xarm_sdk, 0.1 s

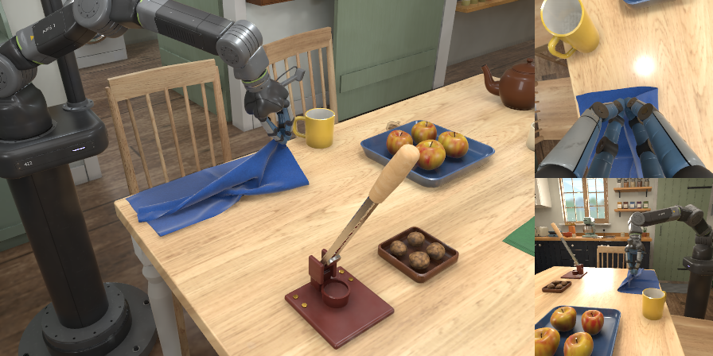R 546 484 112, 1 39 -92, 55 -77 -33, 1, tips 0 -6 149, 8 1 150, 3 10 151, -8 -1 152. Camera 1381 -106 603, -72 47 -51, 56 82 -4
arm.set_servo_cartesian([546.4, 484.4, 111.7, -160.5, -12.8, 31.1])
arm.set_gripper_position(4)
arm.move_thumb(0.0, -6.4, 148.5)
arm.move_index(7.8, 0.6, 150.1)
arm.move_middle(3.0, 10.3, 151.2)
arm.move_ring(-8.1, -0.6, 152.4)

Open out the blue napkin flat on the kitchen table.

arm.set_servo_cartesian([495.8, 495.4, 95.5, -158.4, -9.1, 37.4])
arm.set_gripper_position(0)
arm.move_thumb(0.0, 3.9, 143.2)
arm.move_index(-7.7, -0.4, 141.6)
arm.move_middle(0.3, -8.0, 142.2)
arm.move_ring(10.2, -0.5, 144.1)
